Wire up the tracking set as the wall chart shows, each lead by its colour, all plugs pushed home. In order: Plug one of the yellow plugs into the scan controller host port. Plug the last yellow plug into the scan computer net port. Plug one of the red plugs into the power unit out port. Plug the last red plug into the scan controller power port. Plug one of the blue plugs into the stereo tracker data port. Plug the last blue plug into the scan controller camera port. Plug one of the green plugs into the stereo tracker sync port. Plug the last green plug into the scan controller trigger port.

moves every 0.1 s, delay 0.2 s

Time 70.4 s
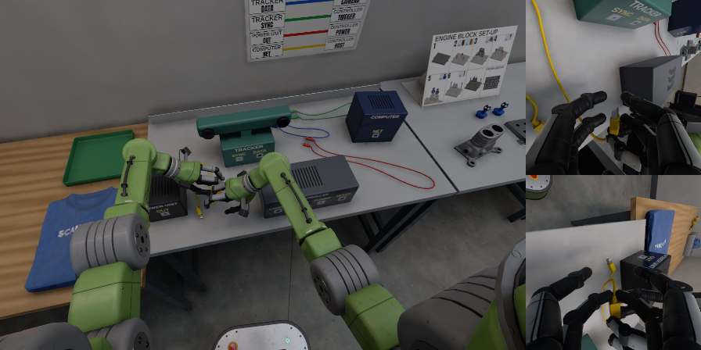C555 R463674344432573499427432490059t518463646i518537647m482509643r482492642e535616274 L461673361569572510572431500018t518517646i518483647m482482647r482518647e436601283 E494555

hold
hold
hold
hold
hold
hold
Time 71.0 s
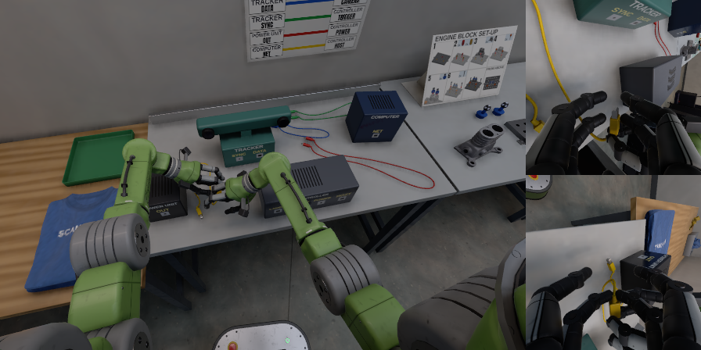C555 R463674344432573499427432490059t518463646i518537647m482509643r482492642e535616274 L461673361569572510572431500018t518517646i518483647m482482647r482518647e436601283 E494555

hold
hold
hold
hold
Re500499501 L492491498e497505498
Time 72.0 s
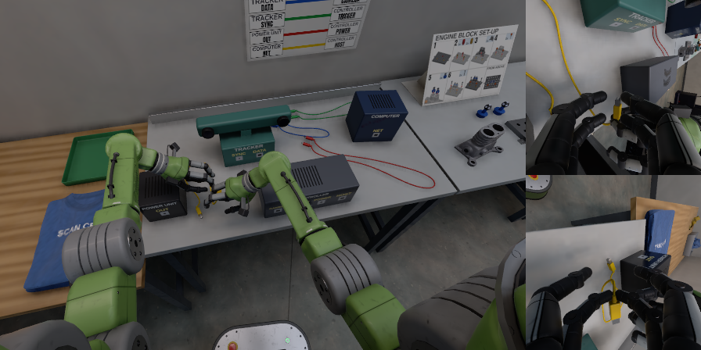C555 R463673345432573499427432491059t518463646i518537647m482509643r482492642e535615274 L450664359569572511572431500018t518517646i518483647m482482647r482518647e432600281 E494555

R505487517498500485500 L464487494
R506488518498500482500 L472491496
R506487518499500480500 L485495497
R506487516499500480500 Le497522500
R506487515498501480500 L501499498
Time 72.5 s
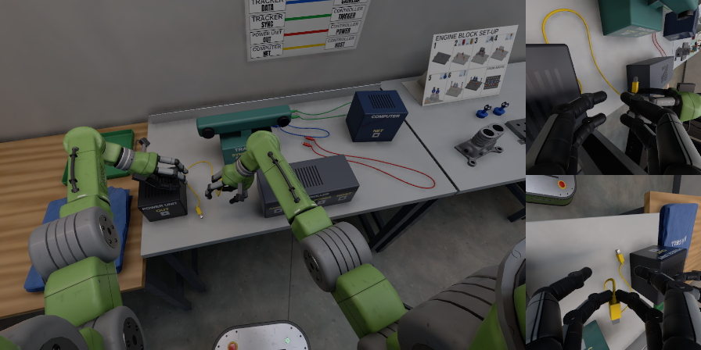C555 R466669353453588497412453492059t518462646i518537647m482508643r482492642e529607284 L433658357569571511572430500018t518517646i518483647m482482647r482518647e424595283 E494555

R506487515498500480500e476479527 Le500523500
R506487516499500480500e475481528 Le500524500
R506487517499500481500
R506487516499501483500
R506488514500501487500
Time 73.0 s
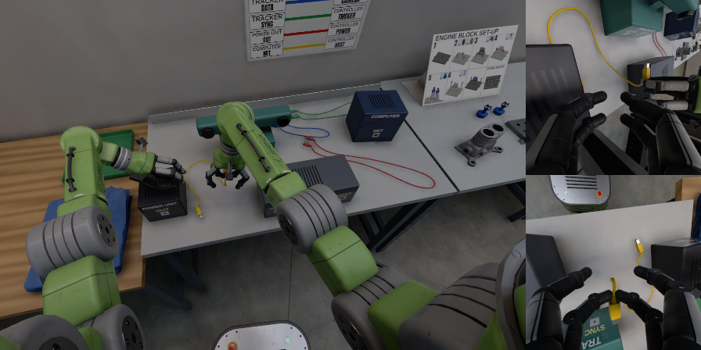C555 R470663361486599494401485493059t518462646i518537647m482508643r482492642e517595298 L433658357569572510572431500018t518517646i518483647m482482647r482518647e424595283 E494555

R505492508500500493500
hold
R502499498e499512501 Le500524500
R501499498501500500500 Le500524500
Le500524500
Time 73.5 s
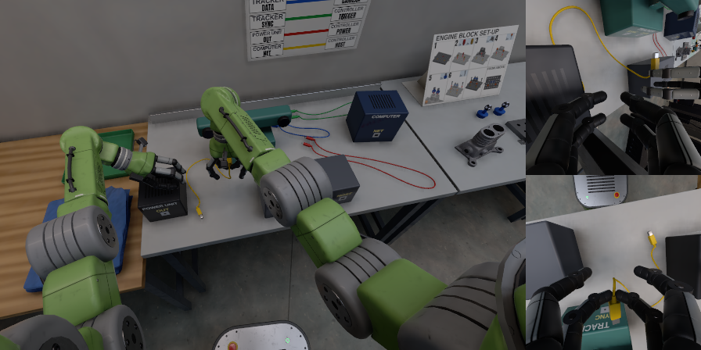C555 R472660365498600493400497494059t518462646i518537647m482508643r482492642e513591303 L433658357569572510572431500018t518517646i518483647m482482647r482518647e424595282 E494555

Le500524500
hold
hold
hold
B501495501
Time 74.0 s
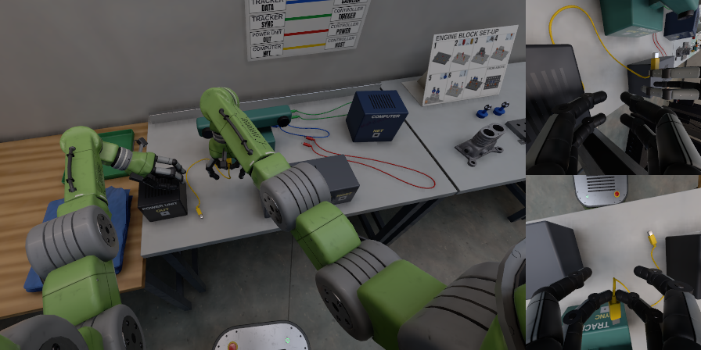C555 R471660365498600494400498494059t518462646i518537647m482508643r482492642e513593302 L433658357569571510572430500018t518517646i518483647m482482647r482518647e424595283 E494555

B504487502
B507476503
B510467504
B512458505
B514450506
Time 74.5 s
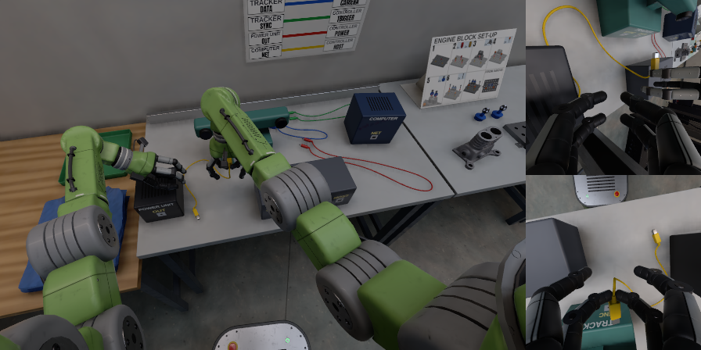C555 R473660366499600494400498494059t518462646i518537647m482508643r482492642e515593304 L435658358569571510572430500018t518517646i518483647m482482647r482518647e427595284 E494555

B516443507
B518438508
B519434509
B520432509
B521430510
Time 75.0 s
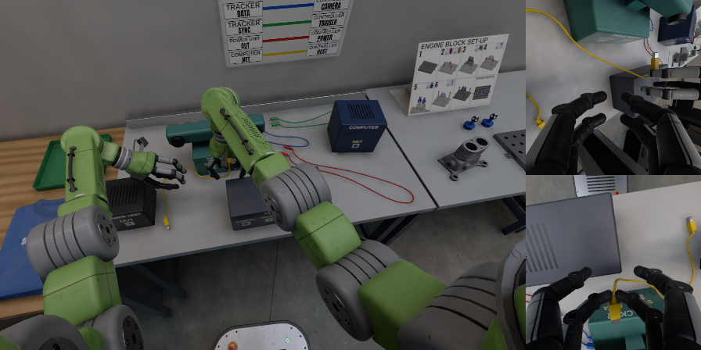C555 R472660366498600494400498494059t518462646i518537647m482508643r482492642e513593303 L434658357569572510572430500018t518517646i518483647m482482647r482518647e425595283 E494555

B521430509
B520431509
B518435508
B517440508
B516446507
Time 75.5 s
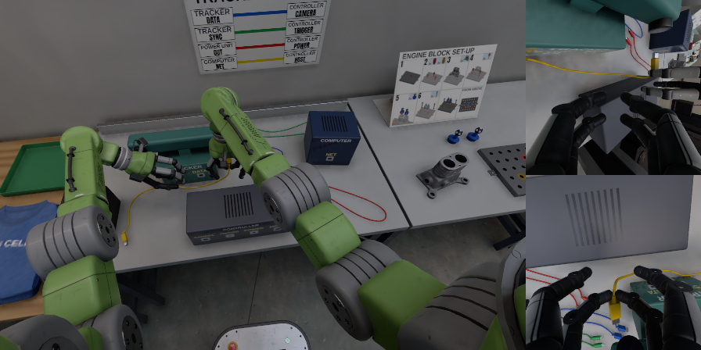C555 R471660365498600494400497494059t518462646i518537647m482508643r482492642e512593302 L433658357569572510572431500018t518517646i518483647m482482647r482518647e423595282 E494555

B514452506
B511460505
B509469504
B506479503
B503489502
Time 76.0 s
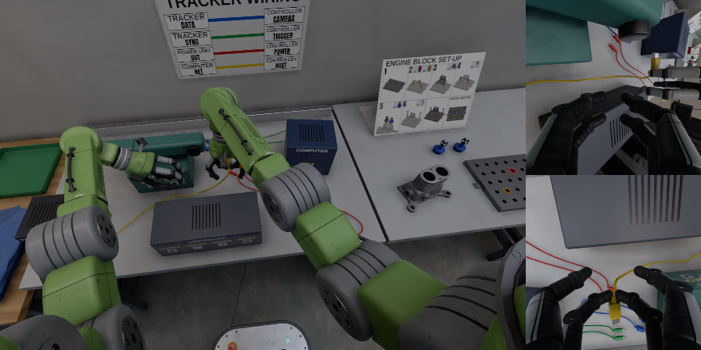C555 R471660365498600494400497494059t518462646i518537647m482508643r482492642e511593302 L433658357569572510572431500018t518517646i518483647m482482647r482518647e423595282 E494555

hold
hold
hold
hold
hold
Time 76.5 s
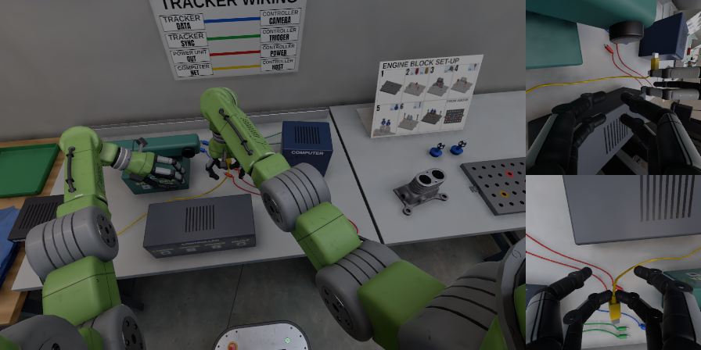C555 R472660365498600494400498494059t518462646i518537647m482508643r482492642e513593303 L433658357569571510572430500018t518517646i518483647m482482647r482518647e425595283 E494555

hold
hold
hold
hold
R512501490
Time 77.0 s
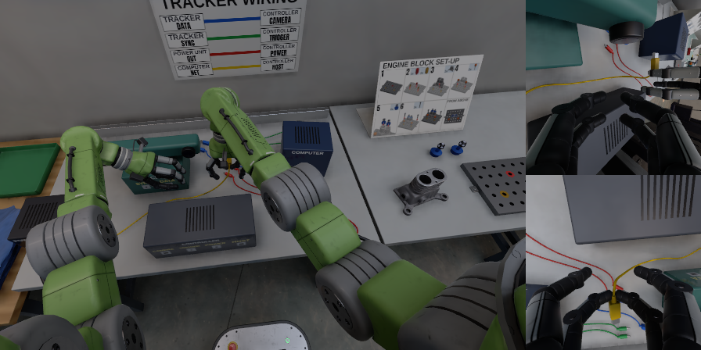C555 R471660365498600494400498494059t518462646i518537647m482508643r482492642e512593302 L433658357569572510572431500018t518517646i518483647m482482647r482518647e424595282 E494555

R524503481
R536505472
R542505468
R545507466
R545507466
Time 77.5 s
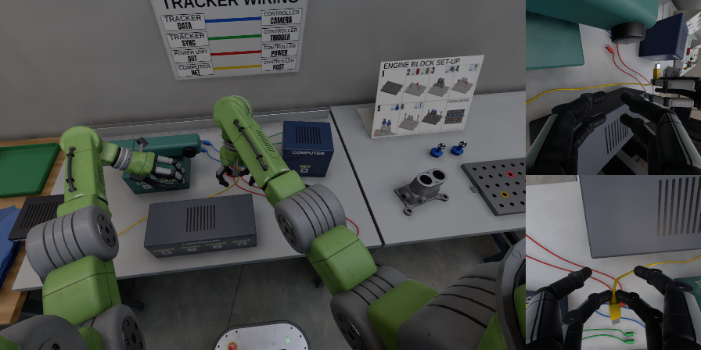C555 R484662356498600495400497494059t518462646i518537647m482508643r482492642e522600291 L433658357569571510572430500018t518517646i518483647m482482647r482518647e424595283 E494555

R543507466
R543508466
R544510467
R543513468
R538524474
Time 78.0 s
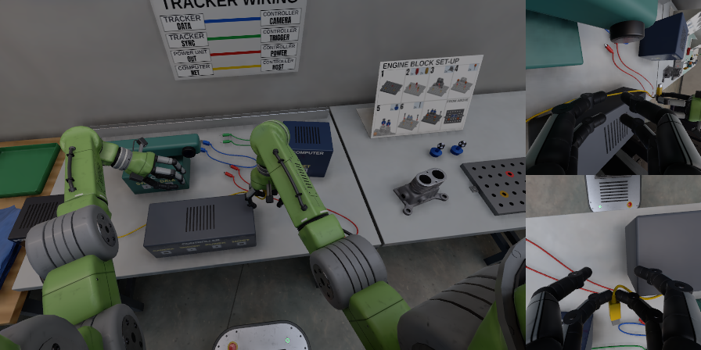C555 R505666340497600495400497494059t518462646i518537647m482508643r482492642e536608271 L433658357569571510572430500018t518517646i518483647m482482647r482518647e424595283 E494555

R530534481
R519537489
R509531495
R503518498
R501507498
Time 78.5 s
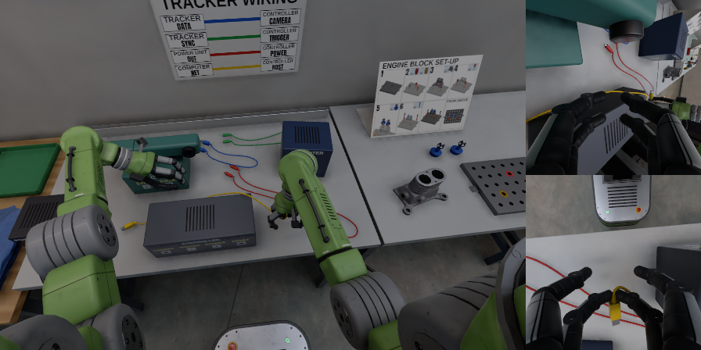C555 R518681332498600494400497494059t518462646i518537647m482508643r482492642e541615262 L433658357569572510572431500018t518517646i518483647m482482647r482518647e424595284 E494555

hold
hold
hold
hold
B496501500
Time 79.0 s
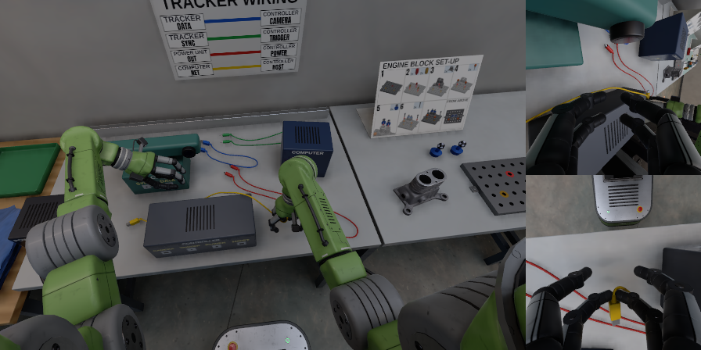C555 R518683331498600494400498494059t518462646i518537647m482508643r482492642e542615261 L433658357569572510572431500018t518517646i518483647m482482647r482518647e424595283 E494555

B486502500
B470505500
B456508500
B445510500
B441510500
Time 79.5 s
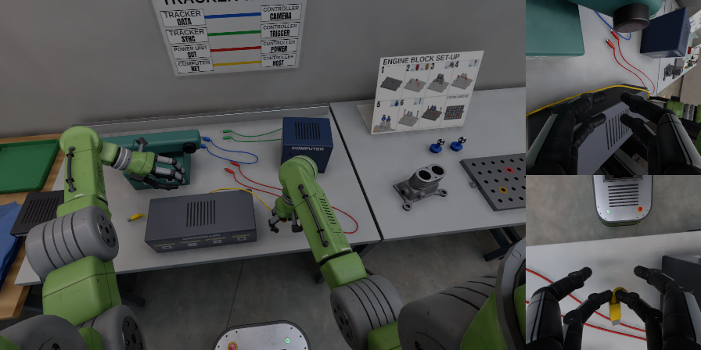C556 R518683329498600493400497494059t518462646i518537647m482508643r482492642e541615256 L433659355569572510572431501018t518517646i518483647m482482647r482518647e424595278 E494555

B442510500
B449509499
B461506499
B477503500
hold
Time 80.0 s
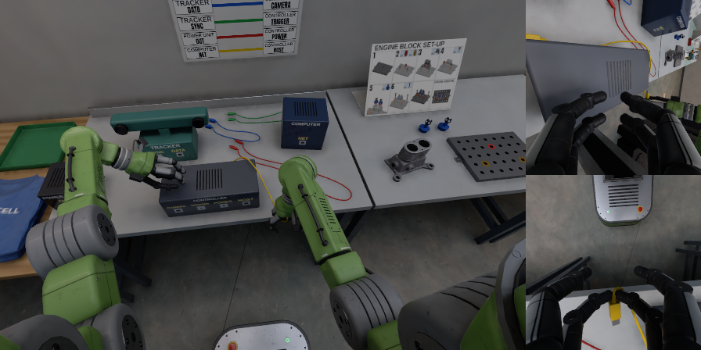C555 R518682333498600495400498494059t518462646i518537647m482508643r482492642e542616265 L433657359569571511572430500018t518517646i518483647m482482647r482518647e424596287 E494555

hold
hold
hold
hold
hold
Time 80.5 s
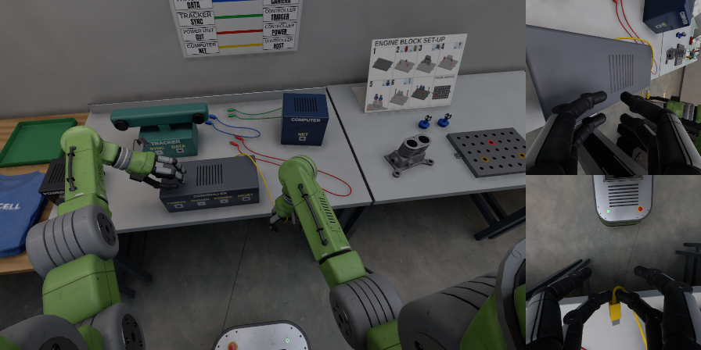C555 R518683331498600493400498494059t518462646i518537647m482508643r482492642e541615260 L433659357569572510572431500018t518517646i518483647m482482647r482518647e424595282 E494555

hold
hold
hold
hold
hold
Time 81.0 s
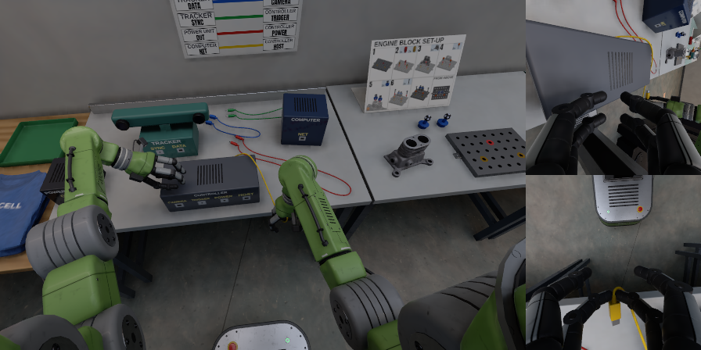C555 R518683332498600494400498494059t518462646i518537647m482508643r482492642e541615262 L433658357569572510572431500018t518517646i518483647m482482647r482518647e424596284 E494555

hold
R483499496
R465499495
R449499495
R444500495
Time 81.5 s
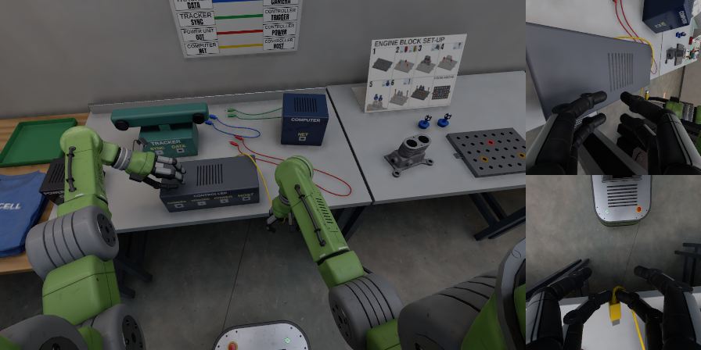C555 R511683331498600494400498494059t518462646i518537647m482508643r482492642e540615263 L433658357569572510572431500018t518517646i518483647m482482647r482518647e423595283 E494555

R448500496
R458499496
R476498497
hold
R501499498
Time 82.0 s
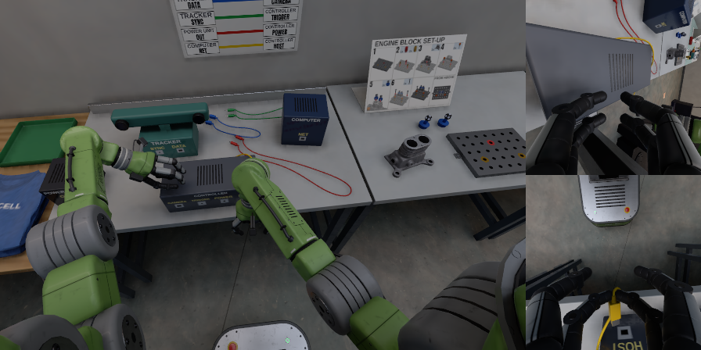C555 R489683329499600494400499494059t518462646i518537647m482508643r482492642e532613268 L433658357569572510572431500018t518517646i518483647m482482647r482518647e424595283 E494555

hold
hold
hold
R499504508498499506500e499496510
R498508516496498511500e500499516 Le499497502
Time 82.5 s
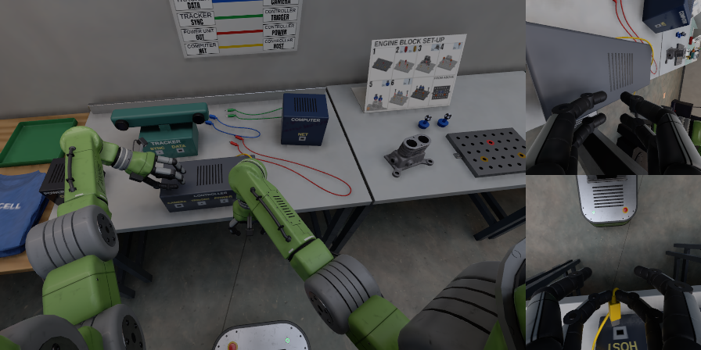C555 R488683329498600494400498494059t518462646i518537647m482508643r482492642e532613268 L433658357569572510572431500018t518517646i518483647m482482647r482518647e424595283 E494555

R499508517496498512500
R500507512498499509500
R500505510499499507500
R500504508499499506500
R500502505500499504500
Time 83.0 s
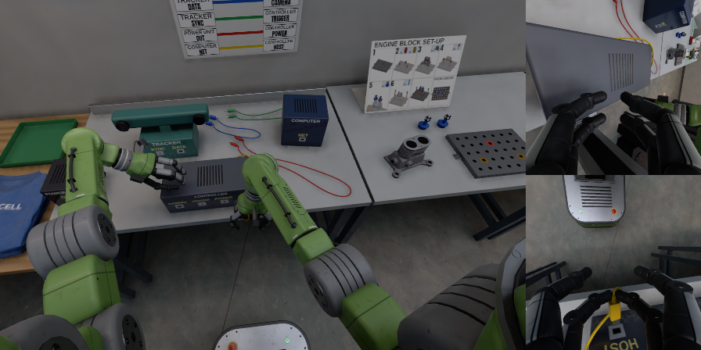C555 R487688335482598488402481492059t518462646i518537647m482508643r482492642e532615274 L433659357569572510572431500018t518517646i518483647m482482647r482518647e424596283 E494555

R500500501500500502500
hold
hold
R501500502500500502500
R501500504500499503500
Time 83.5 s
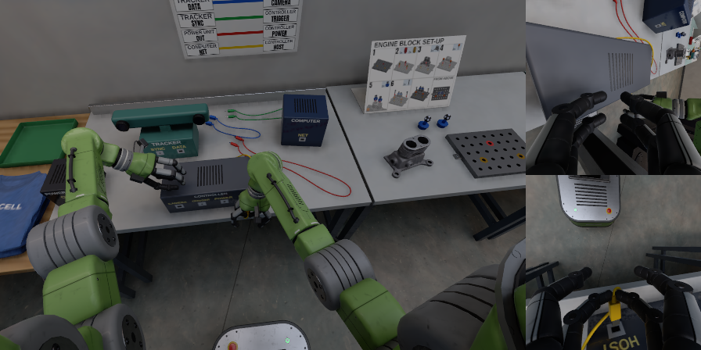C555 R486688337479597487403478492059t518462646i518537647m482508643r482492642e532615276 L433659357569572510572431500018t518517646i518483647m482482647r482518647e424596283 E494555

R502500505500499503500
R501499505500500502500
R500499504
R500499503
R500499503
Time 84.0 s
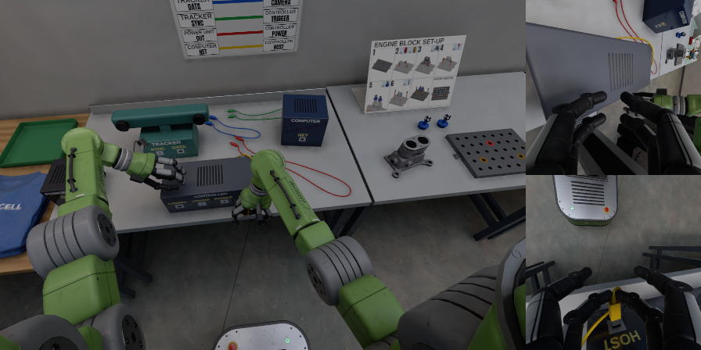C555 R486689340475596486404474491059t518462646i518537647m482508643r482492642e532615278 L433659357569572510572431500018t518517646i518483647m482482647r482518647e424596283 E494555

R501498504
R501499502
hold
hold
R500498503
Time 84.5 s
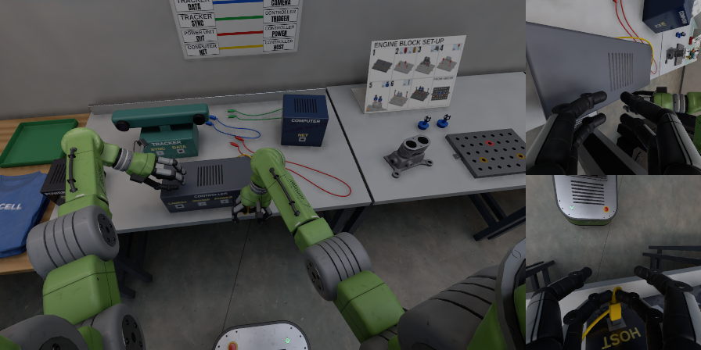C555 R486689341475596486404474491059t518462646i518537647m482508643r482492642e532615280 L433659357569572510572431500018t518517646i518483647m482482647r482518647e424596284 E494555

R500497505
R500497507
R500497508
R500497509
R500496510
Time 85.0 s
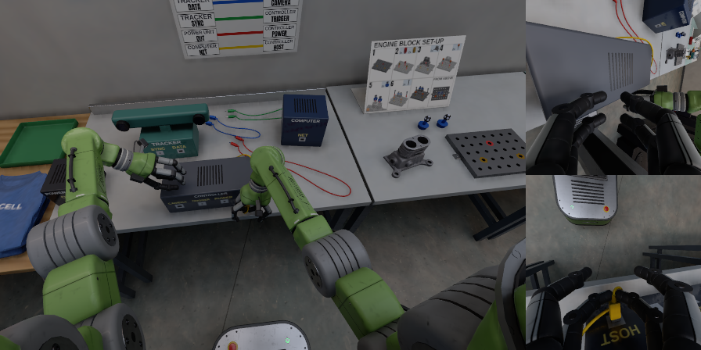C555 R486689343476596486404474491059t518462646i518537647m482508643r482492642e531614282 L433659357569572510572431500018t518517646i518483647m482482647r482518647e424596284 E494555

hold
hold
hold
L501500500
hold
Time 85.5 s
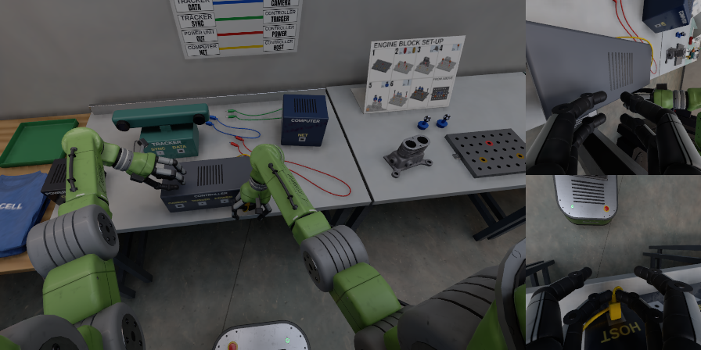C555 R486689344476596486404474491059t518462646i518537647m482508643r482492643e531614284 L433659358569572510572431500018t518517646i518483647m482482647r482518647e424596284 E494555

R500496503
R500497500
R501499498
R501499497
hold
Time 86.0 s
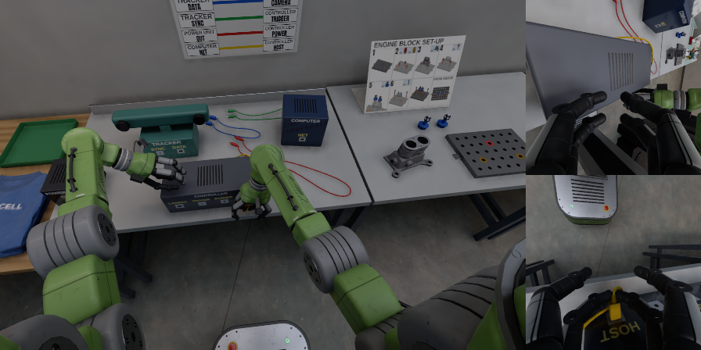C555 R486689343475596486404474491059t518462646i518537647m482508643r482492643e531614282 L433659357569572510572431500018t518517646i518483647m482482647r482518647e424596284 E494555

R501499498
hold
Rm500509499r500490500
Rm500508498r500492498
Rm500508498r500492498
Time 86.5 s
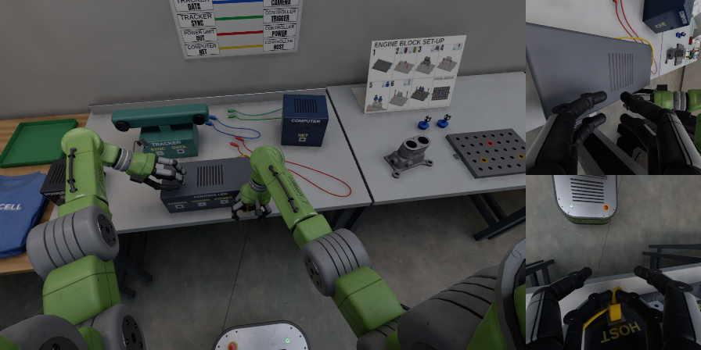C555 R486689343475596487404474491059t518462646i518537647m482509642r482492642e531614281 L433659357569572510572431500018t518517646i518483647m482482647r482518647e424596283 E494555

Rm500512501r500487501
Rm500508504r500492504
Rm500502504r500497504
Rm500499503r500501503
Rm500499502r500501502
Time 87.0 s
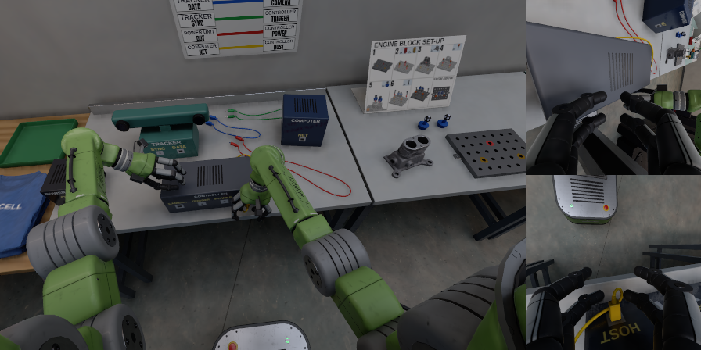C555 R486689343475596487404474491059t518462646i518537647m482522644r482478644e531614281 L433659357569572510572431500018t518517646i518483647m482482647r482518647e424596283 E494555

hold
Rm500500501r500500501
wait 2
R506488493501500501500 L503499498507508503500e503510498
R513476488503500503500 L505499498515516506500
R524472495507499508500 L508500496522523509500
R534473507510499513500 L508498496525527510500
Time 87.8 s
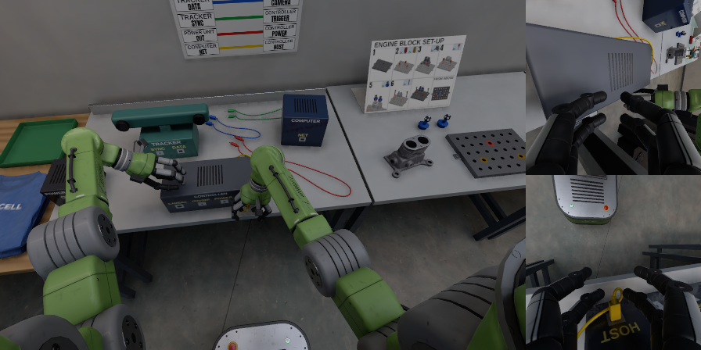C555 R487685341474596488404473491059t518462646i518537647m482521646r482479646e534614276 L434659357568573510573433491018t518517646i518483647m482482647r482518647e425599281 E494555

R539477518512499516500 L508499497525530511500
R538480522513500516500 L507500498525531511500
R536482524514500516500 L507501499524532511500
R536483524514500516500 L506500499523532511500
R537482524514500516500 L505499498522533511500
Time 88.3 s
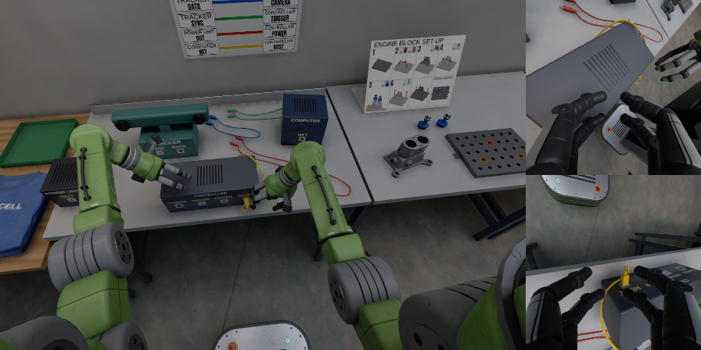C555 R503673349452588506413454483059t518462646i518537647m482521646r482479646e544616269 L436659356559580511563463432018t518517646i518483647m482482647r482518647e430605278 E494555

R538481524514500515500 L505499497522533511500
R534482522512500512500 L506500497521533511500
R527486517508501508500 L506500497520534511500
R516492510504501504500 L505500498519535511500
L505500498518535511500
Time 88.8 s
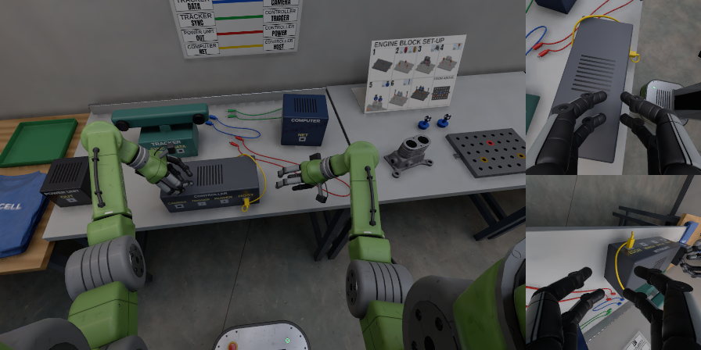C555 R520664362432570523427439470059t518462646i518537647m482521646r482479646e551618271 L439660355549586512515505401018t518517646i518483647m482482647r482518647e434610275 E494555

L504500498517535511500
L504499497517536511500
L505499497516536512500
L505499497515536512500
L505500498514537512500
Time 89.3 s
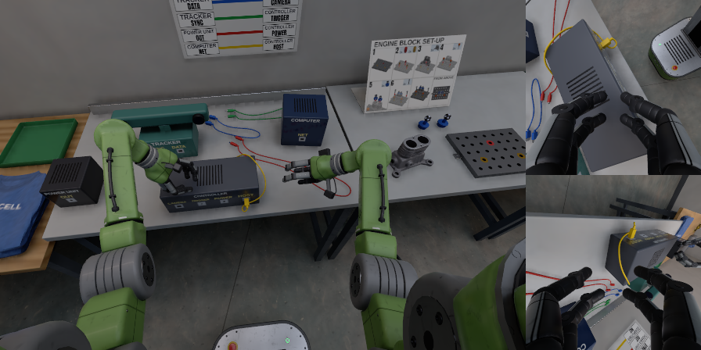C555 R522662363431568525428438470059t518462646i518537647m482521646r482479646e551618271 L441660355539591512451531418018t518517646i518483647m482482647r482518647e438614273 E494555

L505500498513537511500
L505500498512537511500
L505500498511538512500
L505499498510538512500
L505499498510538512500
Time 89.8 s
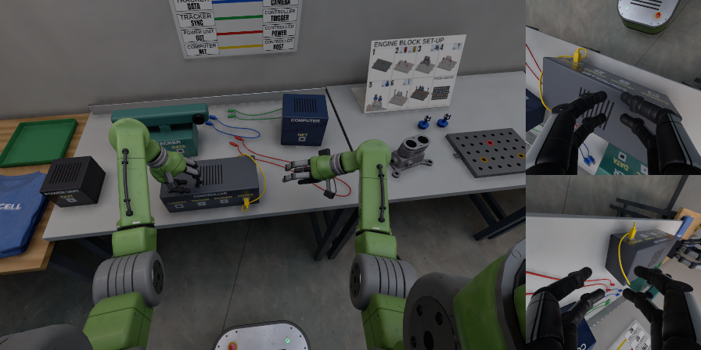C555 R522662363431568525428438470059t518462646i518537647m482521646r482479646e551618272 L443660354527595513408530474018t518517646i518483647m482482647r482518647e441618272 E494555

L505500497509539511500
L505500497508539512500
L505500498506538512500
L505500498505538512500
L506500498505539512500
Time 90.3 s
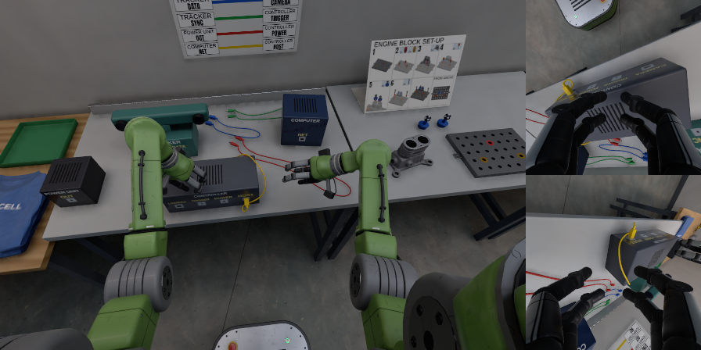C555 R522662363431568525428438470059t518462646i518537647m482521646r482479646e551618272 L445660354515598513410508543018t518517646i518483647m482482647r482518647e444622272 E494555

L506500497504539512500
L506500497503539512500
L506500497502538511500
L506500497501533510500
L505500498501526508500
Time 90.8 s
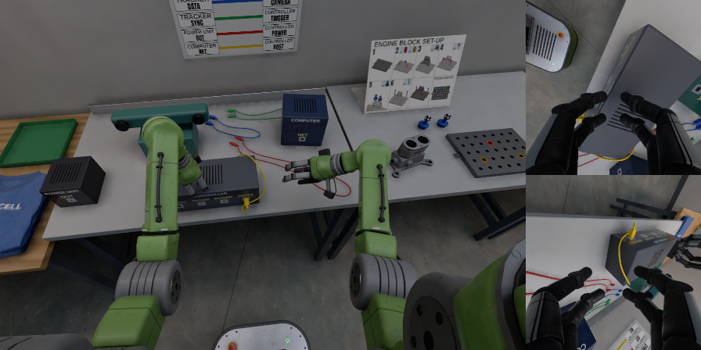C555 R522662363431568525428438470059t518462646i518537647m482521646r482479646e551618272 L448661353504599513459489590018t518517646i518483647m482482647r482518647e447625271 E494555

L503499499500515505500
hold
hold
L499500498
hold
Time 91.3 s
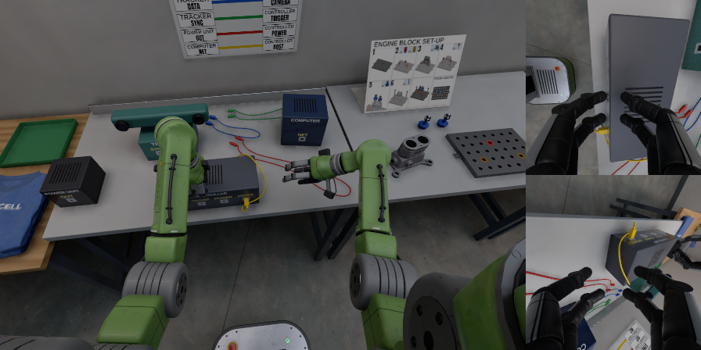C555 R522662363431568525428438470059t518462646i518537647m482521646r482479646e551618272 L449661353498599513490486599018t518517646i518483647m482482647r482518647e449625271 E494555

hold
R499499498
L499499499
hold
R499499499
hold
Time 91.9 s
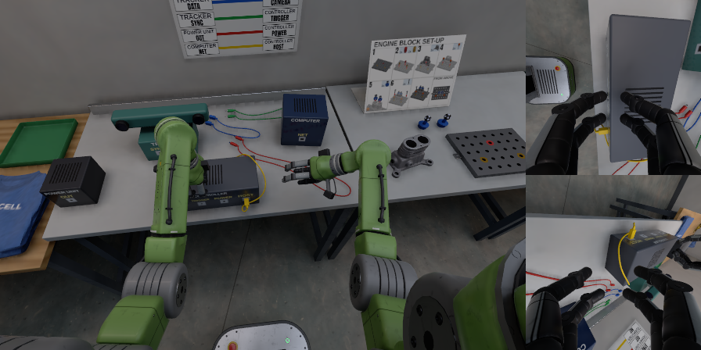C555 R522662363431568525428438470059t518462646i518537647m482521646r482479646e551618271 L449661352498599513489486599018t518517646i518483647m482482647r482518647e448625271 E494555

hold
B502501500
B510502500
L499500499 B521504500
B532505500
B540507500
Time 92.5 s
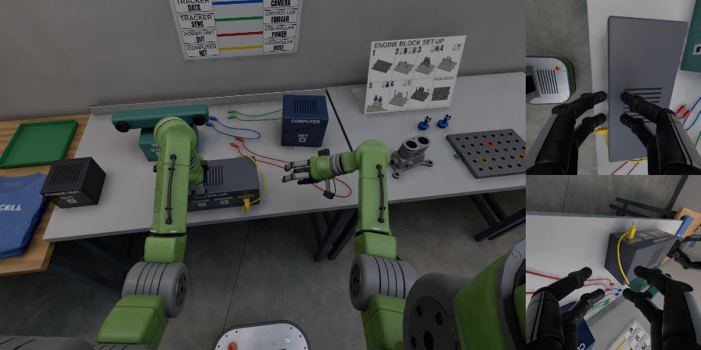C555 R522662365431568525428438469059t518462646i518537647m482521646r482479646e550618274 L449660354498599514489486598018t518517646i518483647m482482647r482518647e448625274 E494555

B547508501
B551510501
B553510500
B551509500
B547508500
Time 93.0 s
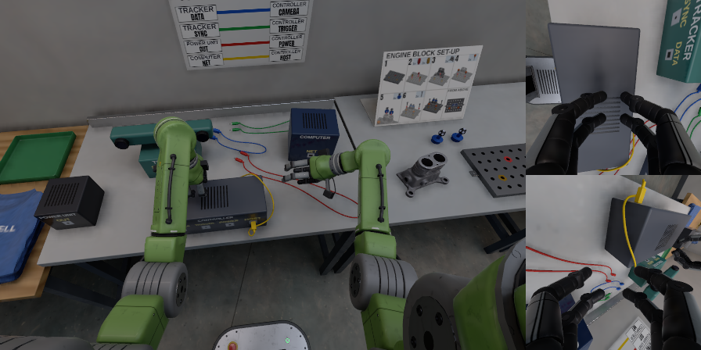C555 R522663363431568525428438470059t518462646i518537647m482521646r482479646e551618271 L449661352498599513489487599018t518517646i518483647m482482647r482518647e448625271 E494555

B539507500
B531506500
B521504500
hold
hold
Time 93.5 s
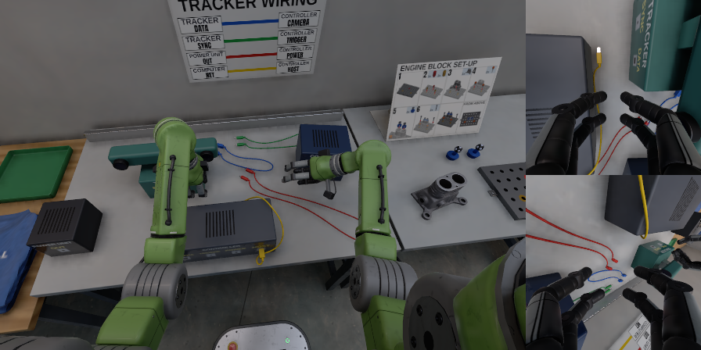C555 R522662362431568525428438470059t518462646i518537647m482521646r482479646e551617269 L449661351498599513489487599018t518517646i518483647m482482647r482518647e449625269 E494555

hold
hold
hold
hold
hold
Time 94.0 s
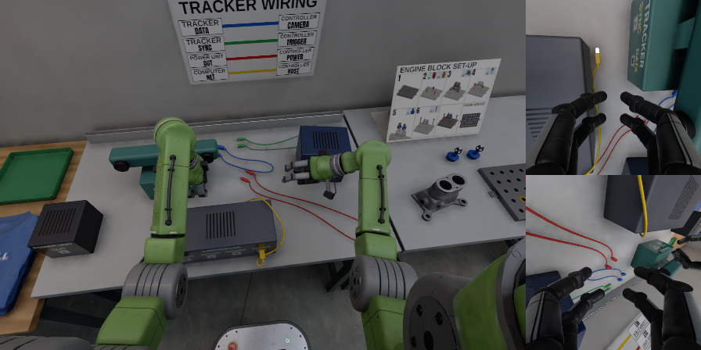C555 R522662364431568525428438470059t518462646i518537647m482521646r482479646e550618273 L449661353498599514489486598018t518517646i518483647m482482647r482518647e448625273 E494555

hold
hold
hold
hold
Rt500516500i500487500m500497500r500503500
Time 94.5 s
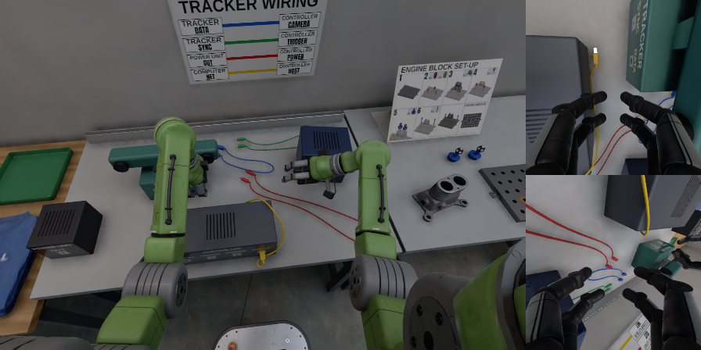C555 R522662363431568525428438470059t518462646i518537647m482521646r482479646e551618271 L449661352498599513489486599018t518517646i518483647m482482647r482518647e448625271 E494555

Rt500520500i500488501
Ri500488500r500503500
Ri500489500
hold
hold
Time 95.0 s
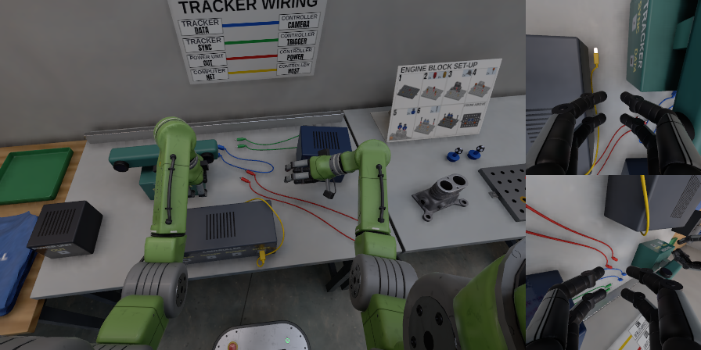C555 R522662363431568525428438470026t518482646i518523647m482518646r482482646e551618271 L449661352498599513489487599018t518517646i518483647m482482647r482518647e448625271 E494555

hold
hold
hold
hold
hold
R488503497494497499500
